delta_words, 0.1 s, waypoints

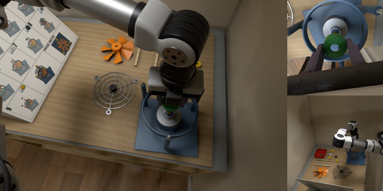R 46 429 192, 0 100 0, 99 0 -13, 46. Base. Camera 605, -6 90 44, 100 6 0

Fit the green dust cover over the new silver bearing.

R left 1 down 45 near 2 tipaway 0 close 10 B501499500
